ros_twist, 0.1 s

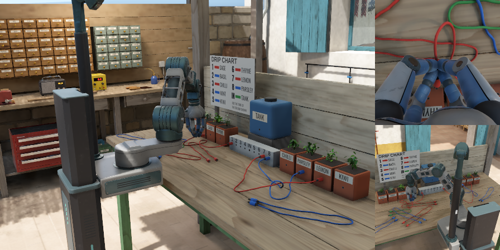R 537 304 919, 5 -1 -100, 76 64 3, 5, tips 0 -11 157, 10 0 159, 0 13 160, -12 0 159. Base. Camera -435 -1427 1466, 45 86 -24, 88 -48 -3

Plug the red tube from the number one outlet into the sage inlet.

twist: {linear: {x: 0.084, y: 0.161, z: -0.060}, angular: {x: 0.03, y: 0.05, z: 0.30}}
gripper: {position: 0.000}
thumb: {thumb_x: 0.000, thumb_y: 0.000, thumb_z: 0.000}
index: {index_x: 0.000, index_y: 0.000, index_z: 0.000}
middle: {middle_x: 0.000, middle_y: 0.000, middle_z: 0.000}
ring: {ring_x: 0.000, ring_y: 0.000, ring_z: 0.000}
cmd_vel: {linear: {x: 0.000, y: 0.000}, angular: {z: 0.00}}
